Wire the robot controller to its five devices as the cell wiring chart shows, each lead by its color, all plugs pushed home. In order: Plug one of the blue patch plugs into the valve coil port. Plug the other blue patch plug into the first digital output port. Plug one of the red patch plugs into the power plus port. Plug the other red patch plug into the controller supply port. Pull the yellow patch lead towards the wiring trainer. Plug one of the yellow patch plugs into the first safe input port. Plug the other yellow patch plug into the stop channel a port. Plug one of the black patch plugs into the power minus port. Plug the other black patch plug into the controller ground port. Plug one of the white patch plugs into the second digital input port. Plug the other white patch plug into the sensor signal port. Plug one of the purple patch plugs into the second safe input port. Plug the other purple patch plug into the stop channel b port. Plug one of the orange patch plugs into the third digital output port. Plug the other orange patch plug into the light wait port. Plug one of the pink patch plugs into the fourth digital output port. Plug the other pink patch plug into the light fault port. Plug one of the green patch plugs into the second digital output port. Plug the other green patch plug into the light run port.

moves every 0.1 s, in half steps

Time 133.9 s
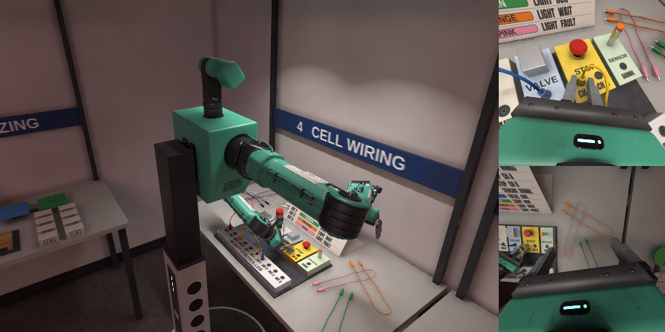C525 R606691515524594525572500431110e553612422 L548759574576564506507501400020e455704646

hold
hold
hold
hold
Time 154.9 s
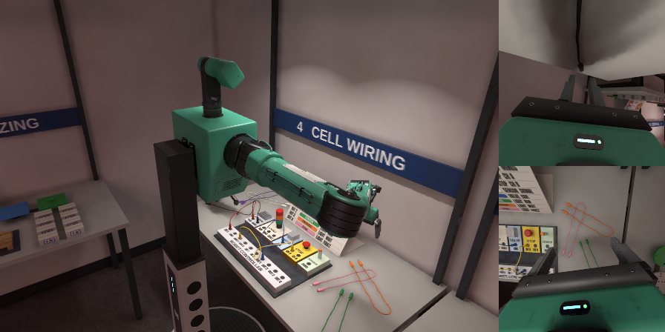C525 R606691515524594525572500431110e553612422 L438761694436564542444499417027e430651704

L497502501
hold
hold
L482506509501490498500
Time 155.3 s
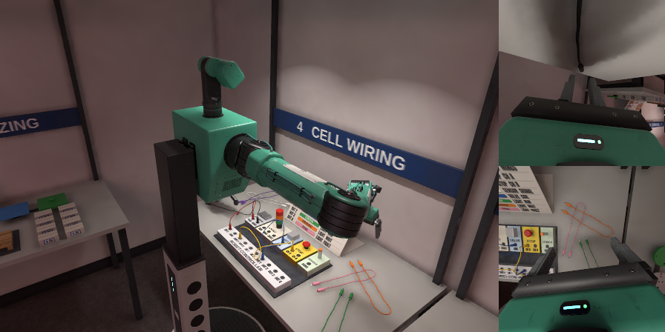C525 R606691515524594525572500431110e553612422 L438762694436564542445500416027e430651704

L467516521501478498500
L465526523500474500500
L470532519500476500500
L482530512500486500500
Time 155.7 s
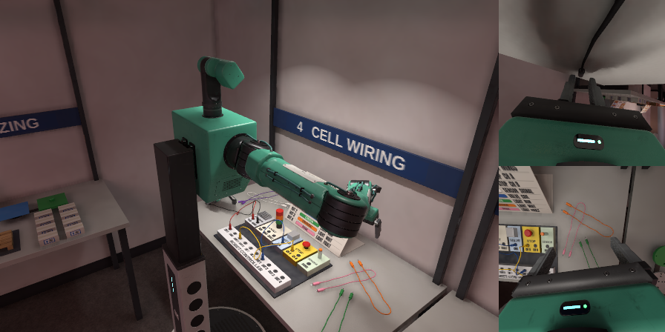C525 R606691515524594525572500431110e553612422 L431768699429564530461500408027e427652703

L492524504
L497518501
L498510499501500498473
L500504500
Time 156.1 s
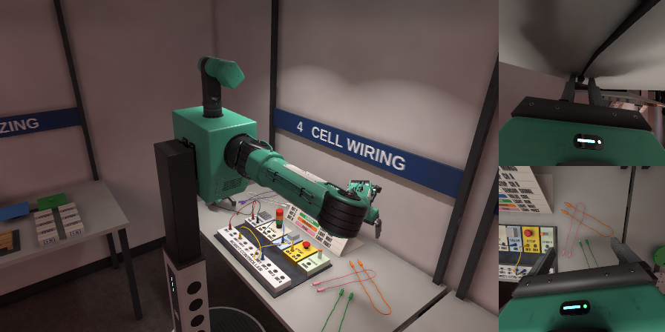C525 R606691515524594525572500431110e553612422 L431771699429564530461500408025e428655702

hold
hold
hold
hold
hold
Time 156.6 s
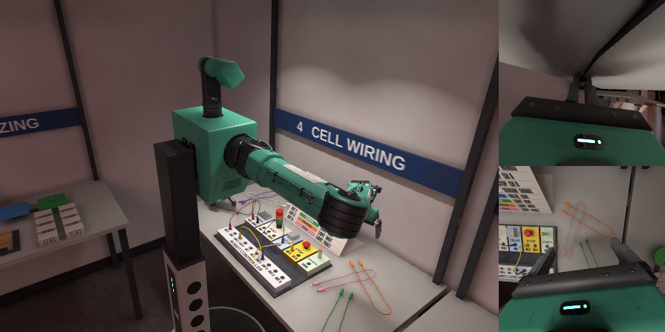C525 R606691515524594525572500431110e553612422 L431771699429564530462500408011e428655702

L500484500
L503460492
L507438468e486464514
L512428443501498496500e484464513
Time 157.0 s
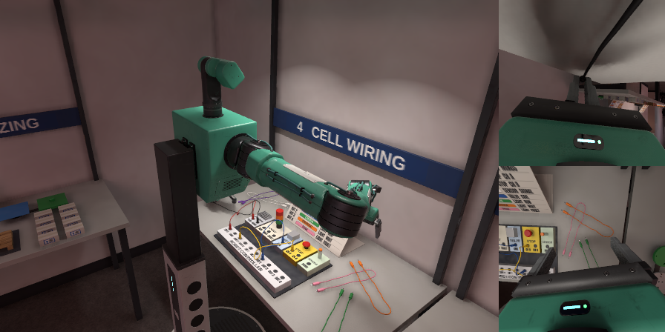C525 R606691516524594525572500431110e553612422 L432763696430565530461501408011e425650704

L519426414507498476500e461458512
L523432395514496451500e442464504
L523442388515492438500e435470500
L524452393513490434500e444484494
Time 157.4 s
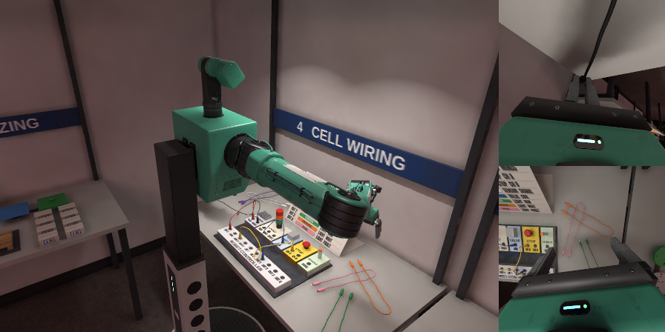C525 R606691515524594525572500431110e553612422 L437750678447578533465516408011e414643705

L528460398511490433500
L534466400510488432500
L534472403507486432500
L533476409505488436500
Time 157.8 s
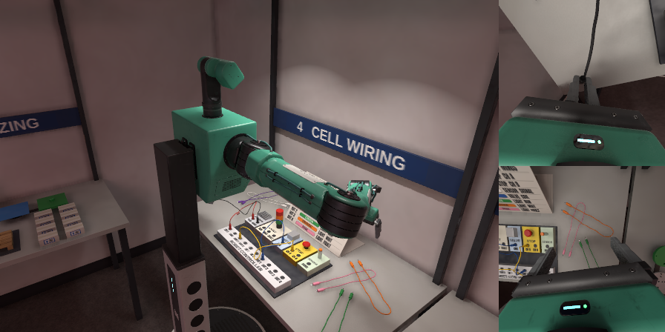C525 R606691515524594525572500431110e553612422 L444741654493592538490537408011e406646703

L537480409502488436500e503556478
L544484406499486437500e515574471
L545486398494486433500e516590458
L543486389491484434500e510602442
